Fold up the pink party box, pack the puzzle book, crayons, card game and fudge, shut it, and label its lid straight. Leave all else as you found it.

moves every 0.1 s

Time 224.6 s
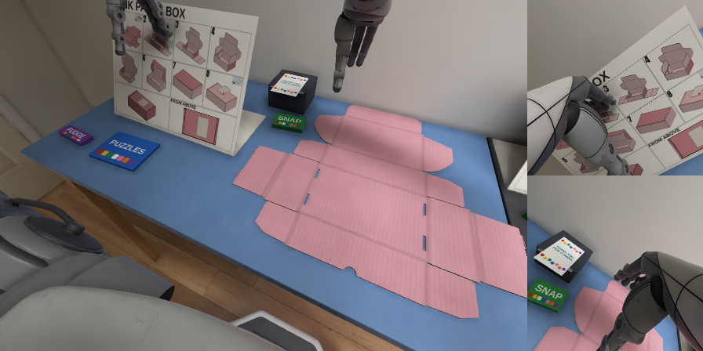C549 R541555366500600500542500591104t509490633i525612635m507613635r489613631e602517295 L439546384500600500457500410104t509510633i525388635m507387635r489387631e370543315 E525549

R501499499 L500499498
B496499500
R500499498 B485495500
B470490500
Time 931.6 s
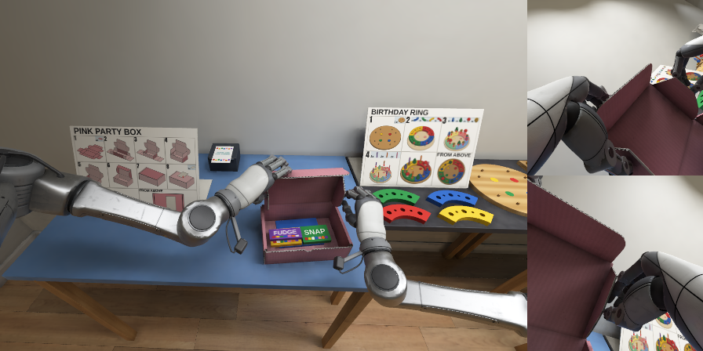C541 R560622359491548587517415549005t517540634i526562636m507561636r489561632e638601270 L509605359541561568443575467079t511497634i525399635m507403635r489407632e390567320 E500541

R499501495 L500504495503500500500
R500502495i499498499e500499501 L499504495503500500500
R500503496 L499504495503501501500
R500502496 L499504496503501501500
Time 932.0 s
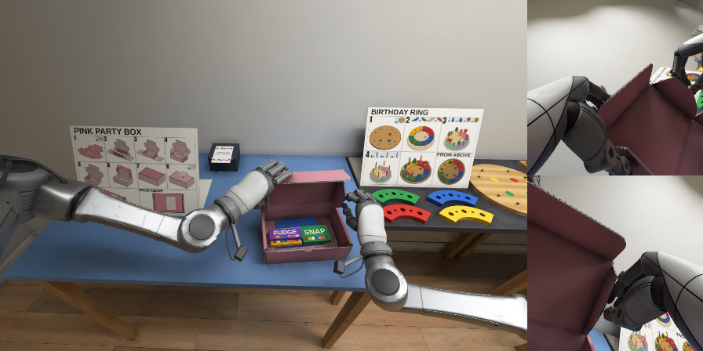C541 R560623358491548587517415549005t517540634i525561635m507561636r489561632e639600270 L509606357542558570442576471080t511497634i525399635m507403635r489407632e390570320 E500541

R499502496 L500505496503500500500
R499502496 L500506495503500500500
R500502496 L499506495502501501500
R500501496 L499506495502501501500e501501500
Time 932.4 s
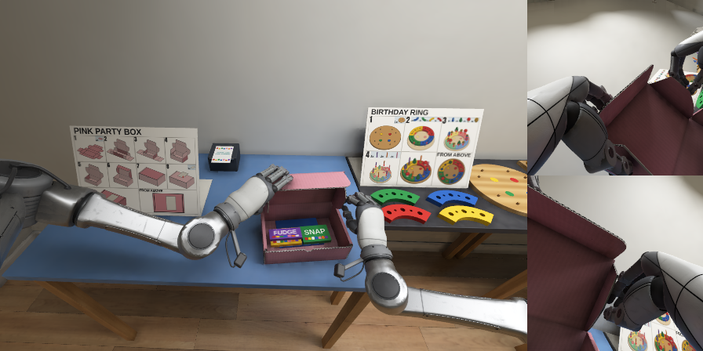C541 R560624356491548587517415549005t517540634i525561635m507561636r489561632e639601269 L509608355542555572442577475080t511497634i524398635m507403635r489407632e390573319 E500541

R499501497 L499505494502501500500
R499501498 L500505494501502500500
R499501498 L500505494
R500500498 L499504494501501501500
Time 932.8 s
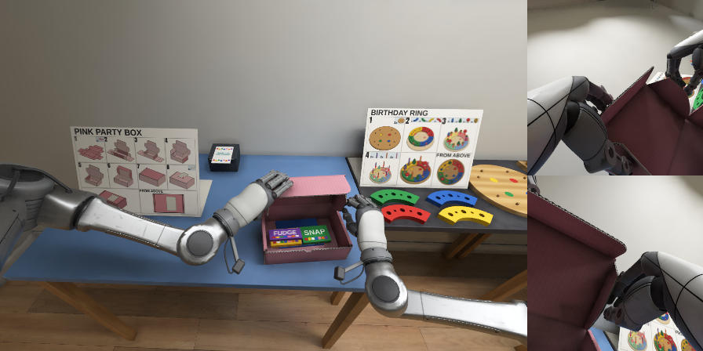C541 R560625355491548587517415549004t517540634i524560635m507561636r489561632e639602268 L509610353544554572441578478080t511497634i524397635m507403635r489407632e390574319 E500541

R500500499 L500503496
Ri501501500
hold
Ri501502501
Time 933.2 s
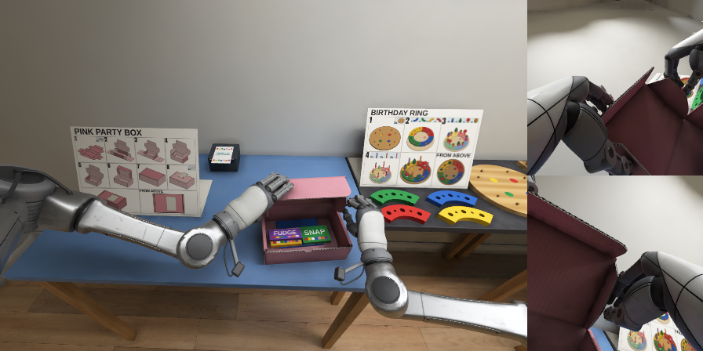C541 R561626355491548587517415549004t517540634i525559635m507561636r489561632e639602268 L509611352544553573441578479081t511497634i524397635m507403635r489407632e390575319 E500541

hold
hold
R499499499 L500501499500501501500
Ri500502500 L500501498
R499500498 L500501498501501501500
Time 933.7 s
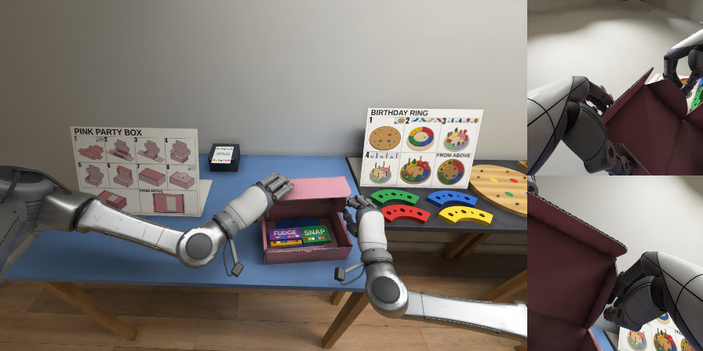C541 R561626355491548587517415549004t517540634i525560635m507561636r489561632e639602268 L509611352544553572440578480081t511497634i524397635m507403635r489407632e390575319 E500541

L500501498501502502500
R499500498i500502501 L501501498501502502500
R499501497 L502501497502502502500
R499502497 L502502497502502502500
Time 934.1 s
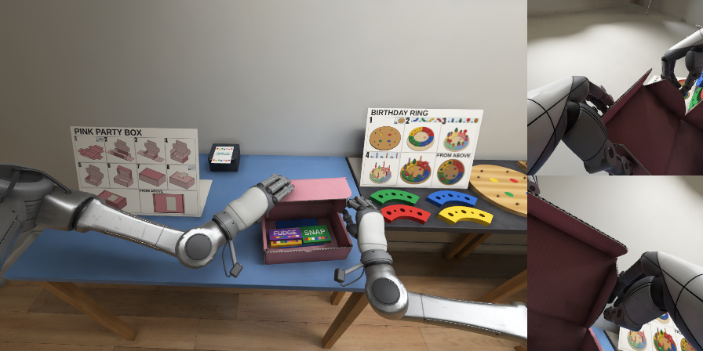C541 R560626354491548587517415549005t517540634i525562636m507561636r489561632e639602268 L510611351545552573438577483081t511497634i524398635m507403635r489407632e390574319 E500541

R499502497 L502502497502502502500
R499502497 L501502497502502502500
R500501497 L501503497501502502500
R500501497i500499500 L501504496501502502500
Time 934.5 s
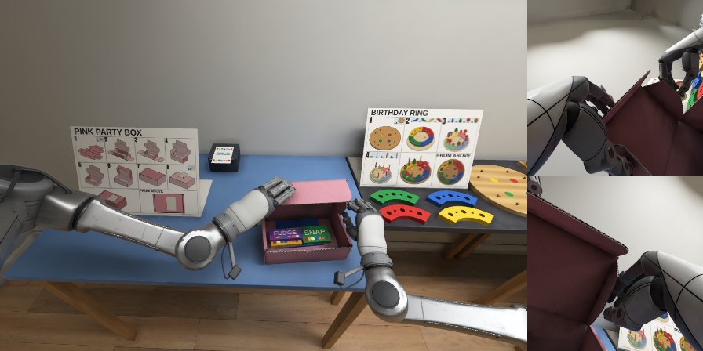C541 R560627354491548587517415549005t517540634i525563636m507561636r489561632e639603267 L510612350546551573437576487081t511498634i524398635m507403635r489407632e390574319 E500541

R500502497 L501505495501502501500e502499502
R500502498i501498499 L501505494501502501500
R500501499 L501505494
R499501499 L501505495501501501500
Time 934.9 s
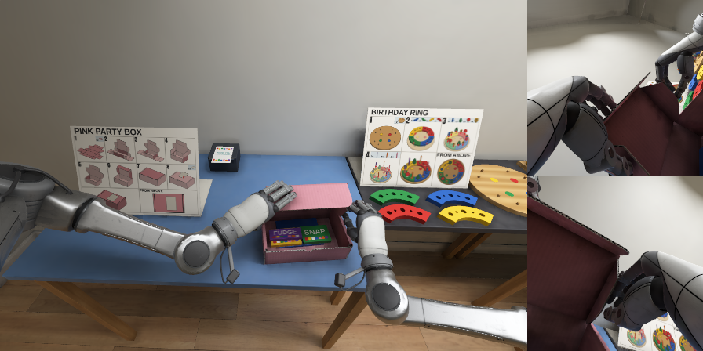C541 R561628353491548587517415549004t517540634i525560635m507561636r489561632e639603267 L510613347547550572436576489081t511498634i524399635m507402635r489407632e390574319 E500541

L500505496
L500503497
Ri500501501 L500502499
Ri500502501 Lt500498500
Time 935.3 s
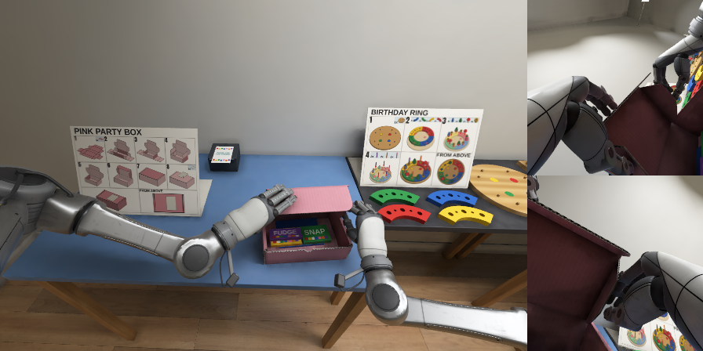C541 R560628353491548587517415549004t517540634i525559635m507561636r489561632e639603267 L510614346548550572436576491081t511497634i524399635m507402635r489407632e390576318 E500541

Lt500498500
Ri500502501 L500501500500500501500t500498500
R500499499 L500501500500501502500
R501499499i500502500 L500502500501502502500
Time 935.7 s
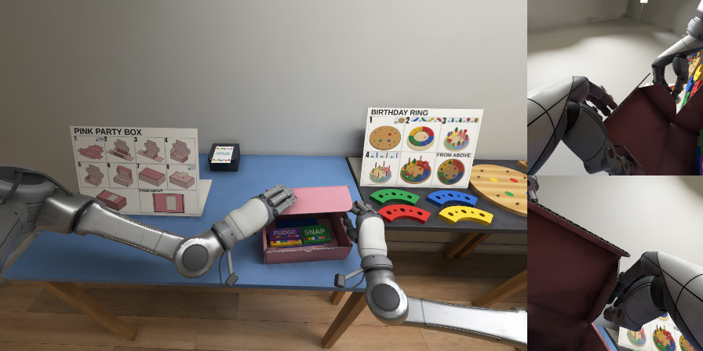C541 R561628353491548587517415549004t517540634i525560636m507561636r489561632e639603267 L510614346548550572435575492081t511497634i524399635m506402635r489407632e390575319 E500541

R501500499 L500502499502502501500
R501500498500499500500i500502500 L500502499502502501500t500499500
R501500498 L500502499502502502500
R502501498500499500500 L500502498502502502500
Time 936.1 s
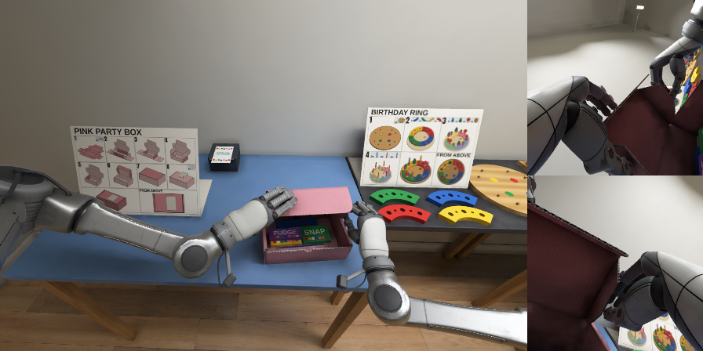C541 R561629352490548587517415549005t517540634i525561635m507561636r489561632e639602266 L510615346550548572434575496081t511498634i524399635m506402635r489407632e389575318 E500541

R502501498500498500500 L500502498502502502500
R501501498500498500500 L500503499502503501500
R500501499500498500500 L500504498502503501500
R500501499 L500504498502502502500
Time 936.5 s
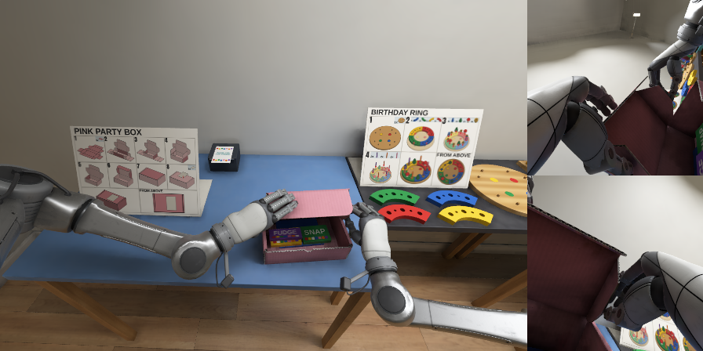C541 R562629352488548587516415550005t517540634i525562635m507561636r489561632e640601265 L511616345552546572433574501081t511498634i524399635m506402635r489407632e389575318 E500541

R500501499500499500500 L500505497502502502500
R500500499500499500500 L500506496502502501500
R499500499i501500500 L500507496501502501500
L500506497501502502500
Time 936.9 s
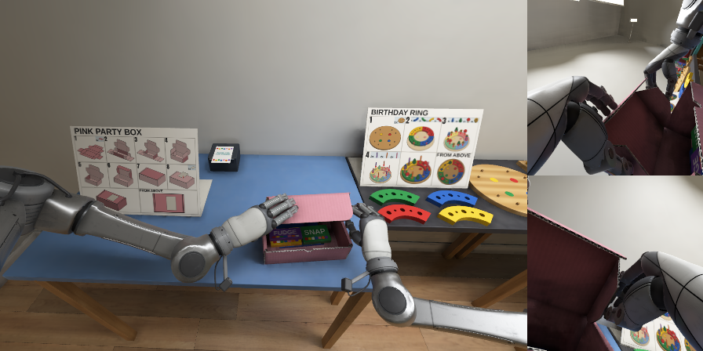C541 R562630352487548587515415550005t517540634i525561635m507561636r489561632e641600265 L511618343554545572432573505082t511498634i524399635m506401635r489407632e389575318 E500541

L501505498e503498503
Ri500501501 Le503498503
hold
hold
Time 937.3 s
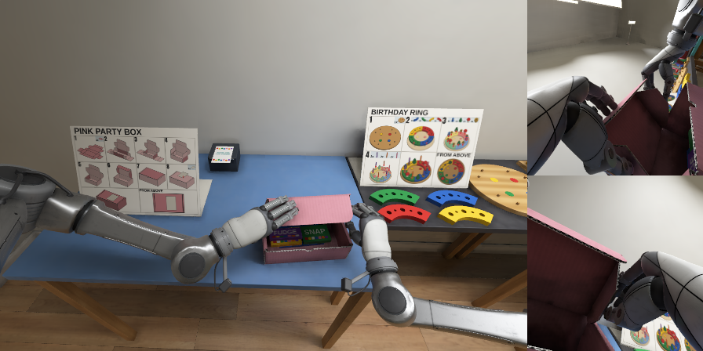C541 R562630352487548587515415550005t517540634i525561636m507561636r489561632e641600265 L511618342554545571432573506082t511498634i524399635m506401635r489407632e389575319 E500541

R507496495t499497500i500505500m500503500r500504500e506490499
R514493491500499499500t499493500i500510500m500507500r500507500
R515491487t498490500i500512500m500510500r500509500
R512490485500499498500t498489500i500510500m500511500r500509500
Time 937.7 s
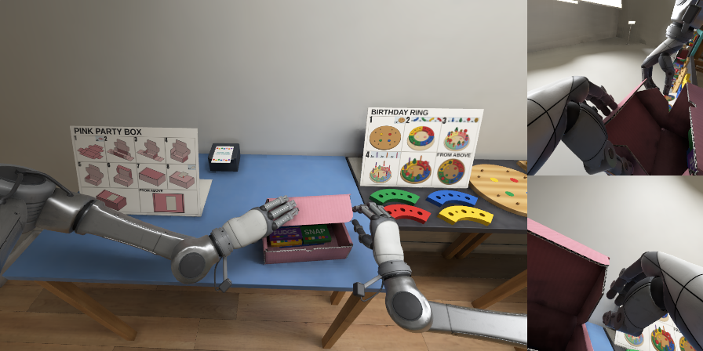C541 R567627348486549586514415550022t515532634i525572636m507569636r489569632e645594262 L511618342554545571432573506082t511498634i524399635m507401635r489407632e389575319 E500541

R508488484500498497500t498489500i500509500m500511500r500510500
R506487483500497496500t498490500i500509500m500511500r500511500
R506486480500497495500t499492500i500507500m500508500r500510500
R505485477500497495500r500506500
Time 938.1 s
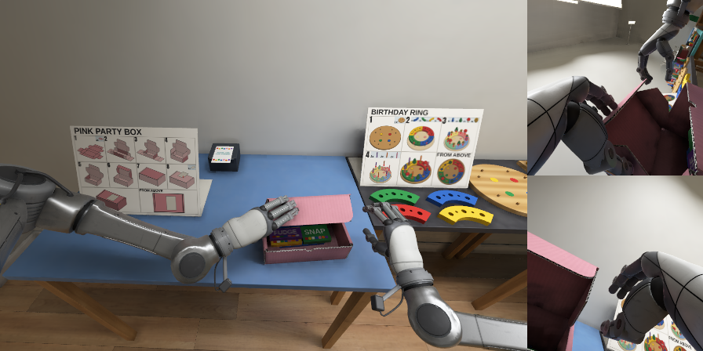C541 R570621340486550586506414551045t514520634i525582636m507582636r489582632e649586257 L511618343554545571432573506082t511498634i524399635m507401635r489407632e389575319 E500541

R500485477500497495500
R494485480499497495500e505484496
R484488487499497495500
R476491495500498496500
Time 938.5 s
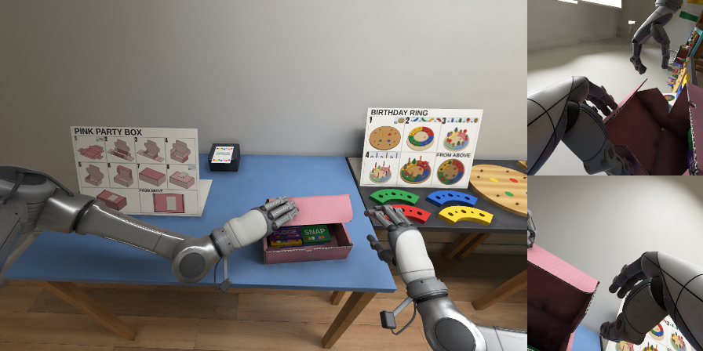C541 R566616333486552584497415552047t513519634i525582636m507583636r489584632e651580255 L511619343554545571432573506082t511498634i524399635m507401635r489407632e390575319 E500541

R471495499500498497500
R471496499500498497500
R473497498500498497500e488522516
R475498498500498497500
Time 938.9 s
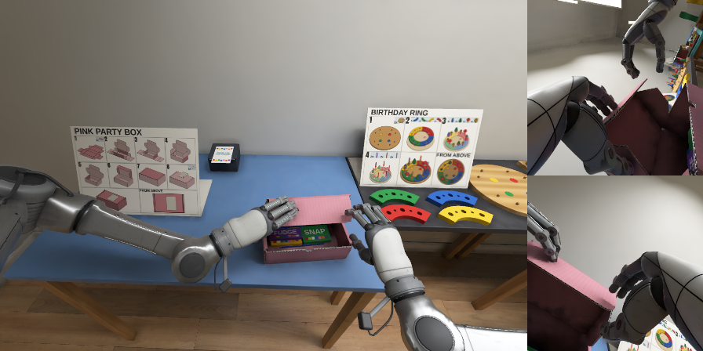C541 R554615333487553584492415552047t513519634i525582636m507583636r489584632e647591260 L511619343554545571432573506082t511498634i524399635m507401635r489407632e390575319 E500541

R478499499
R480502501
R481505502
R482506502
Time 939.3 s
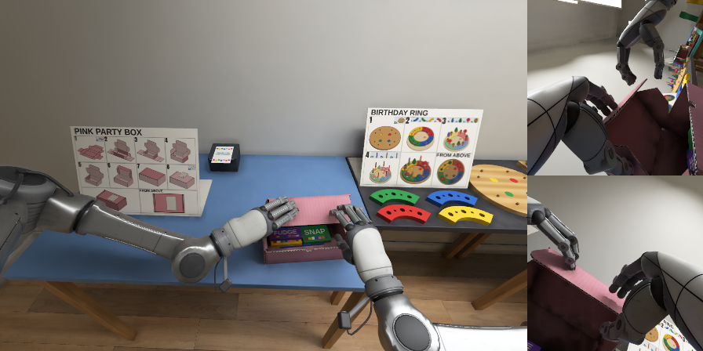C541 R545617333487553584491415552047t513519634i525582636m507583636r489584632e640601265 L511619343554545571432573506082t511498634i524399635m507401635r489407632e390575319 E500541

R489505502
R496505502
R499504502e500498505
R500503501e500497504
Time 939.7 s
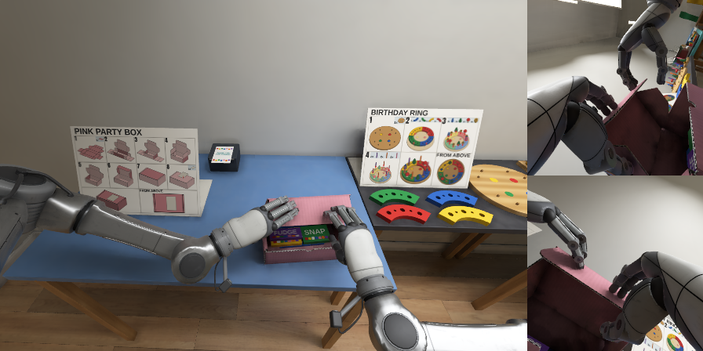C541 R543619335487553584491415552047t513519634i525582636m507583636r489584632e638605267 L511619343554545571432573506082t511498634i524399635m507401635r489407632e390575319 E500541

R501501501e501498502
hold
hold
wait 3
R500501499
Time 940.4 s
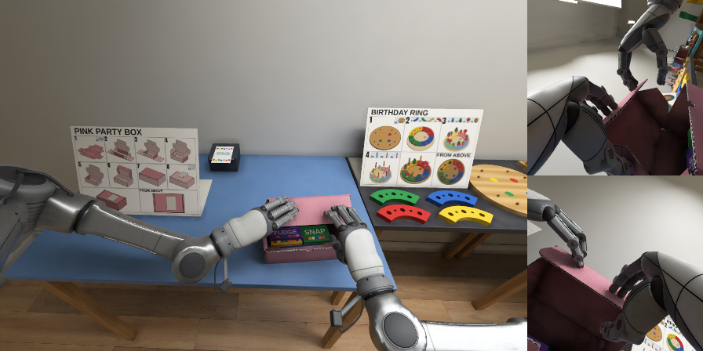C541 R543619335487553584491415552047t513519634i525582636m507583636r489584632e638604267 L511619343554545571431573506082t511498634i525400635m507401635r489407632e390575319 E500541

hold
hold
hold
R500501500 L497495499498499501500
R500502500m499498499 L494490498496499503500
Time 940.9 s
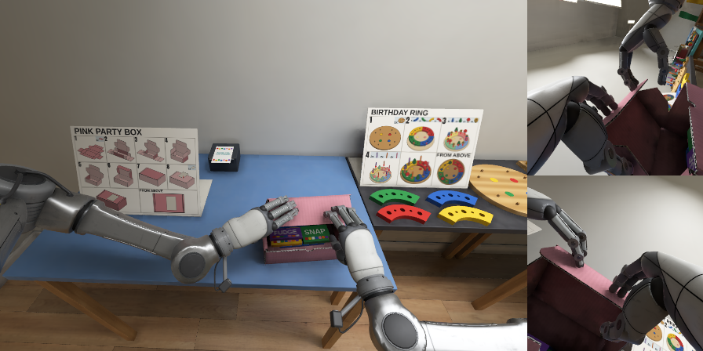C541 R543619335487553584491415552048t513519634i525582636m507584636r489584632e638604267 L511618342553546571431572505081t511498634i525401635m507402635r489407632e389574318 E500541

R500503499 L493489499495499503500
R499504498 L494489501495499503500t500499500i500499500m500498500r500493500
R500499499500500500500 L500500499500500500500t500501500
Rm500496500
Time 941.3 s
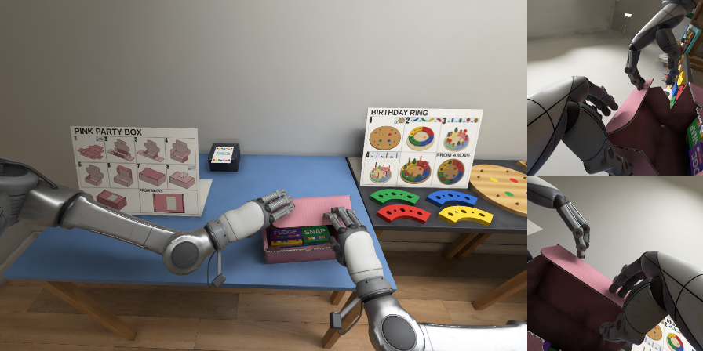C541 R543620334487552584491415551048t513519634i525582636m506584635r489584632e638604267 L509616342551551569429570501080t511497634i525401635m507401635r489401632e387570318 E500541

Rm500496500
hold
hold
R500501500499500500500m501497500 L498495502498500501500
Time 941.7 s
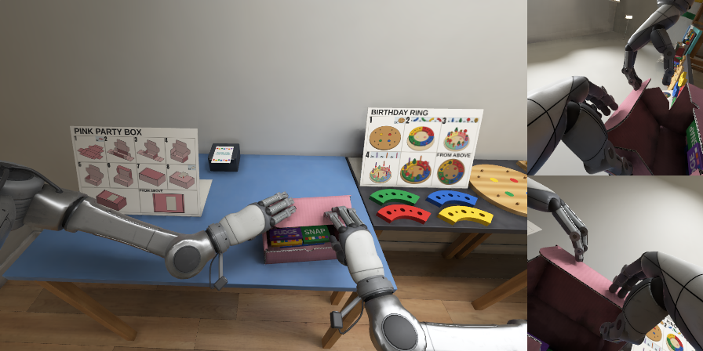C541 R544619334487552584491415551048t513519634i525582636m506583635r489584632e638604267 L509616342551550570429571501081t511498634i525401635m507401635r489400632e387572318 E500541

R500502499 L497491504496499503500
R500502499 L497490504495499503500
R500502499 L497491504495499503500
R499502498499500500500 L495490505495499503500e498480501
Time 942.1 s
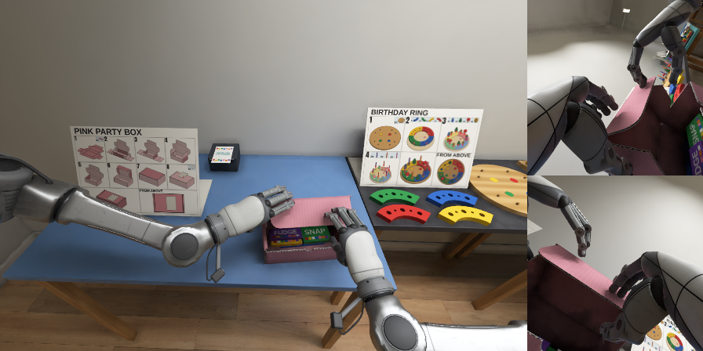C541 R544620334487552584491415552048t513519634i525582636m507583635r489584632e638604266 L508613344548557566426567496081t511498634i525401635m507401635r489400632e386566318 E500541

L495490505495499504500
R500502498 L496491506494499504500
R500503498m499497500 L496493508493499504500
L496498510494499504500
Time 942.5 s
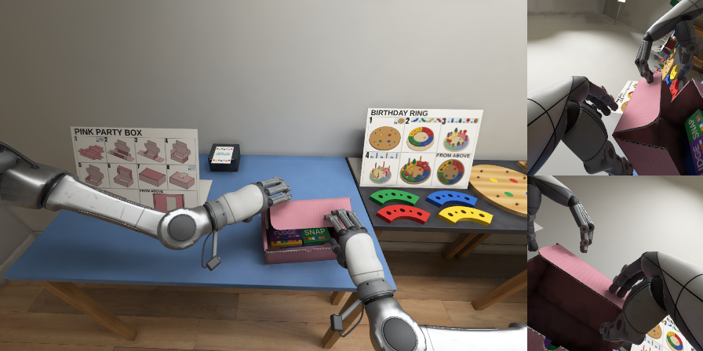C541 R544621334487553584491415552048t513519634i525582636m507583635r489584632e638605266 L506610348544566561422562489081t511498634i525401635m507401635r489400632e385557318 E500541

R499502499 L496503511494499504500
R500503499 L496505511493499504500
R500503498m500496499 L495506511493498505500
R500502498 L496506508494498504500
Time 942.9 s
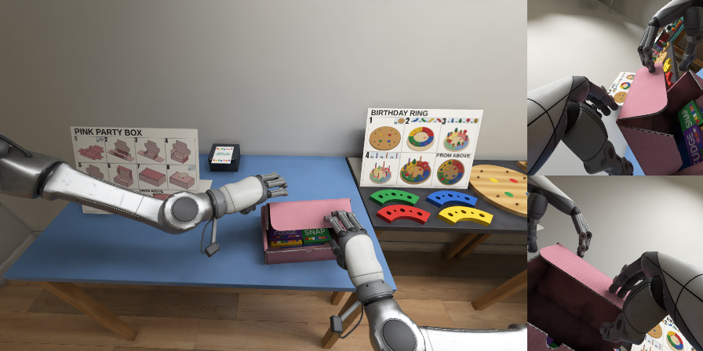C541 R544622333487553584491415552048t513519634i525582636m506584636r489584632e638605265 L504613352538574555419555481081t511498634i525401635m507401635r489400632e385552319 E500541

R500502498 L497507505495499503500
L498509500e504498503
L499509496e503504502
R499501499 L500509494
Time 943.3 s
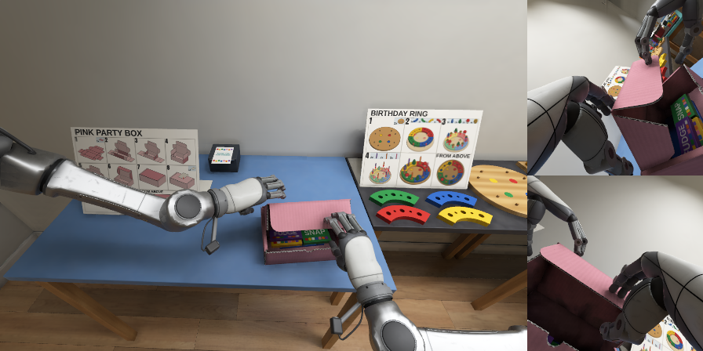C541 R544623333487553584491415552048t513519634i525582636m506583635r489584632e638605265 L503617353535578552417552478081t511498634i525401635m507401635r489400632e386552319 E500541

R499502498 L500508495
L500504497
hold
R500500500
Rm500497500
hold
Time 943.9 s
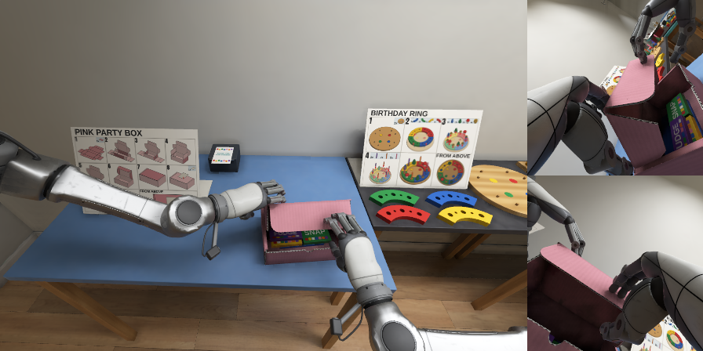C541 R544623333487553584491415552047t513519634i525582636m506582635r489584632e638606265 L503620352535578552417552478081t511498634i525401635m507401635r489400632e387554319 E500541

R500502498 L500500498
R500504497m500498500 L500501497
R500505497 L500502495
R500505497 L500502495
